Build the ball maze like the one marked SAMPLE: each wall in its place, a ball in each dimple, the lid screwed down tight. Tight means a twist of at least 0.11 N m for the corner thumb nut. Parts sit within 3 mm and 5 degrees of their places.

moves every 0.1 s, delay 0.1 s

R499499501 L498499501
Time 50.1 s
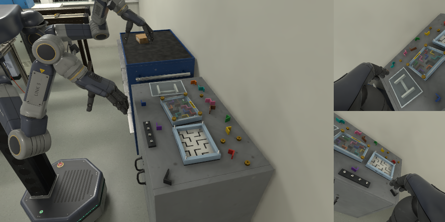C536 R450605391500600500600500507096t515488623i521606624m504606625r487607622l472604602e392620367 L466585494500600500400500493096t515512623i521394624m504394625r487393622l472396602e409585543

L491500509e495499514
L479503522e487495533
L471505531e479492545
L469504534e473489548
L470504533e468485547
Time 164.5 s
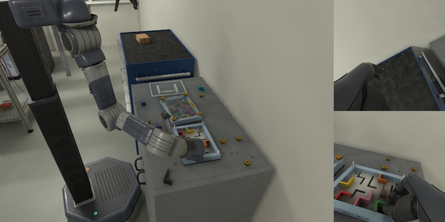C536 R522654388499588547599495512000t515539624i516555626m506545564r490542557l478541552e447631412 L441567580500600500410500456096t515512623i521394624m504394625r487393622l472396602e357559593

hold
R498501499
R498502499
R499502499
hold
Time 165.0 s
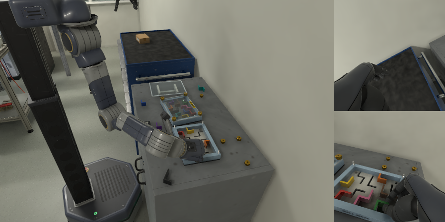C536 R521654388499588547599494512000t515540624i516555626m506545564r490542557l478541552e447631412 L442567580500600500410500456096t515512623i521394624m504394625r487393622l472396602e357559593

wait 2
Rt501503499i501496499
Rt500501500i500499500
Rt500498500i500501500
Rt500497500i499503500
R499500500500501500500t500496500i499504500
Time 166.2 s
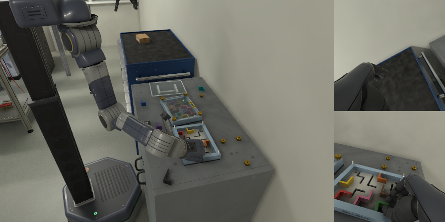C536 R522655388499588547599495512000t515537623i515560626m506544568r490540561l478540555e447631412 L442567580500600500410500456096t515512623i521394624m504394625r487393622l472396602e357559593

Rt500492502l501499503
Rt500491502m500500502r500500502
hold
Rt499491502l500500501
hold
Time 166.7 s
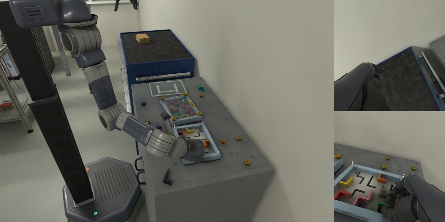C536 R522654388499588547599495512001t516535623i516560625m506543574r490540566l479539559e447631412 L442567580500600500410500456096t515512623i521394624m504394625r487393622l472396602e357559593

R498500499t498490502
R498499499t498490503
hold
R497498499t498492502
R498498499
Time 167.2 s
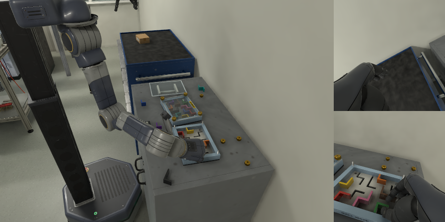C536 R522654388499588547599495512004t516532625i516560625m506543574r490540566l479539560e447631412 L442567580500600500410500456096t515512623i521394624m504394625r487393622l472396602e357559593

R498498499
hold
R498499499t498495500
Rt498496500
hold
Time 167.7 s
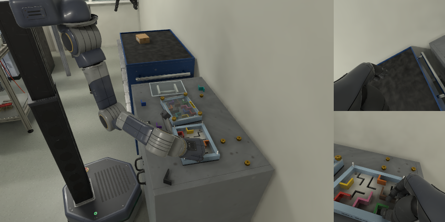C536 R522653388499588547599495512006t515531625i516560625m506543574r490540566l479539560e447631412 L442567580500600500410500456096t515512623i521394624m504394625r487393622l472396602e357559593

Rt499497500
R499497499
R499494499t499498500
R499489499
R499485499t500501500
R501481505499500500500t501504500
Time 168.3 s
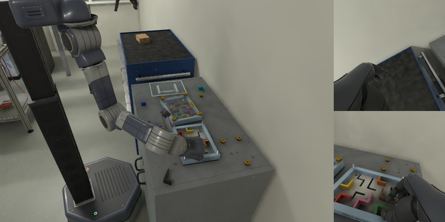C536 R521651388499588547599495512007t514529625i516560625m506543574r490540566l479539560e447631411 L441567580500600500410500456096t515512623i521394624m504394625r487393622l472396602e357559593

R504478514498500500500
R506480526496500499500t501498499i499505500
R508485538494501499500
R510490545493502499500t500496500
R511495548492502498500
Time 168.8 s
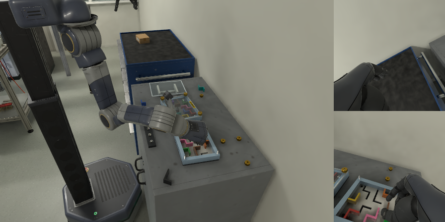C536 R525640401500592540599495511009t515529624i515564625m506543574r490540566l479539560e445632417 L442567580500600500410500456096t515512623i521394624m504394625r487393622l472396602e357559593

R511499549492501498500
R510500548492501498500
R510500547492502498500
R511499549492502498500
R511499550492501498500
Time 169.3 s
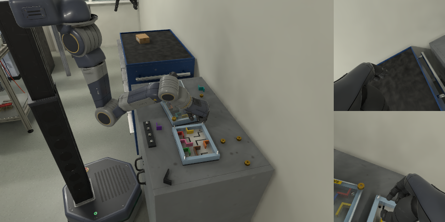C536 R531640424504596526599494509011t515528625i515565625m506543574r490540566l479539560e440634423 L441567580500600500410500456096t515512623i521394624m504394625r487393622l472396602e357559593

R509500549492501498500
R509500548492502498500
R509500548492502498500
R509500548492502499500e522495503
R510499548492501499500
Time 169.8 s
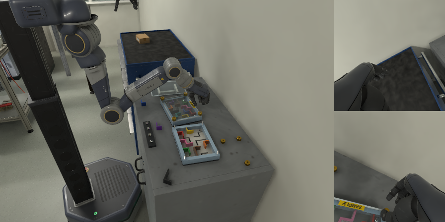C536 R537640451507599510599492507011t515528625i515565625m506543574r490540566l479539560e444633426 L441567580500600500410500456096t515512623i521394624m504394625r487393622l472396602e357559593

R511499547492501498500
R512499548492502498500
R512499549492502499500
R511499550492501499500
R510500550492501498500
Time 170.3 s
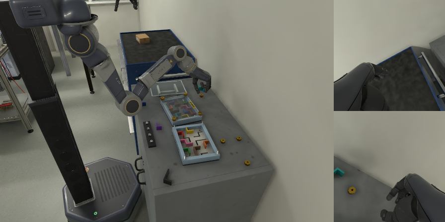C536 R544640478509599494599491505011t515528625i515565625m506543574r490540566l479539560e461627432 L441567580500600500410500456096t515512623i521394624m504394625r487393622l472396602e357559593

R510502549492502498500
R510506546492502499500
R510511542493501499500
R508516533495500499500
R505520521497500499500
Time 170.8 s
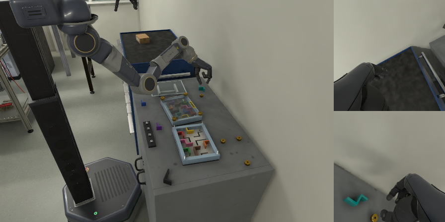C536 R550643504511597478599490504011t515528625i515565625m506543574r490540566l479539560e474615451 L441567580500600500410500456096t515512623i521394624m504394625r487393622l472396602e357559593

R502520509
R500516502
R499510499500500500500
R499504498
hold
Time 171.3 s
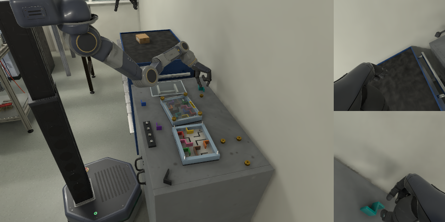C536 R551652510511596474599489504011t515528625i515565625m506543574r490540566l479539560e475611457 L441567580500600500410500456096t515512623i521394624m504394625r487393622l472396602e357559593

hold
hold
hold
R500499497
hold
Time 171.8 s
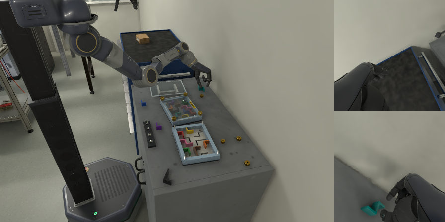C536 R551652510512596474599489504011t515528625i515565625m506543574r490540566l479539560e475611456 L441567580500600500410500456096t515512623i521394624m504394625r487393622l472396602e357559593

hold
hold
R499503499
R499507499
R499509499501500499500
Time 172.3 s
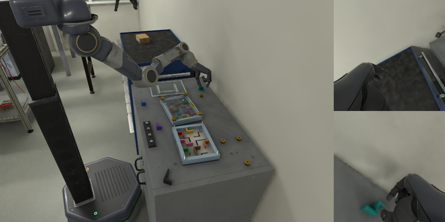C536 R552654510511596474599489504011t515528625i515565625m506543574r490540566l479539560e475612456 L441567580500600500410500456096t515512623i521394624m504394625r487393622l472396602e357559593

R500508499
hold
R500500499
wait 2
Rt500506500i500497501
Ri500496501
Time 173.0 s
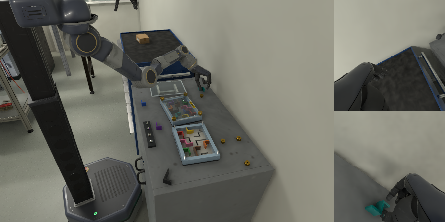C536 R552656510512596475599488504011t515528625i515565625m506543574r490540566l479539560e474612456 L441567580500600500410500456096t515512623i521394624m504394625r487393622l472396602e357559593

Rt500506500i500495500
Rt500505500i501492500
Rt500505500i501493500
Rt500505500i501493500
Rt500505500i501494499
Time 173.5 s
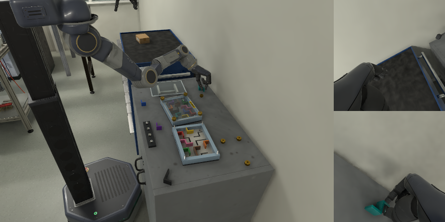C536 R552656510512596475599488504000t515537625i516556626m506543574r490540566l479539560e474612456 L441567580500600500410500456096t515512623i521394624m504394625r487393622l472396602e357559593

Rt501502499
Rt501506497i501492497m500500499r500500499l500501499
Rt501508497i501491497m500500497r500500497l501500497
Rt501510497l501500497
Rm500500497r500500497l501500497
